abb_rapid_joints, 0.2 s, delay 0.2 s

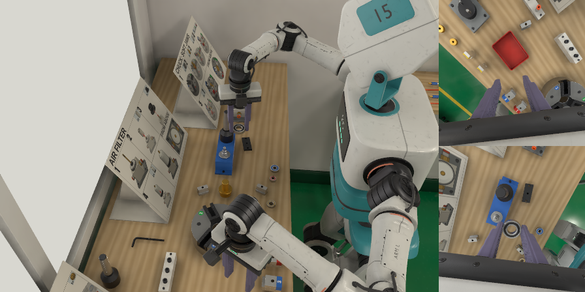R joints 97 35 -82 101 -82 101 -38, 446 -144 170, 0 0 -100, -97 -25 1, 40. L joints 118 78 -101 107 -79 104 -91, 390 412 188, 0 0 -100, 86 -52 0, 50. Torso joints 360. Base. Camera 365 896 1105, 10 -71 -70, -99 -13 -1
T_ROB_R: MoveAbsJ [97.2,35.5,-81.9,100.9,-81.6,101.1,-37.8], vmax, fine, tool0;
T_ROB_R: g_MoveTo 40.3;
T_ROB_L: MoveAbsJ [117.6,77.6,-100.6,106.5,-79.5,103.9,-91.4], vmax, fine, tool0;
T_ROB_L: g_MoveTo 50.3;
Set_torso [359.6];
Set_base [0.0,0.0,0.0];

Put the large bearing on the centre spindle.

T_ROB_R: MoveAbsJ [97.0,34.9,-82.1,100.0,-82.1,100.9,-38.2], vmax, fine, tool0;
T_ROB_R: g_MoveTo 30.4;
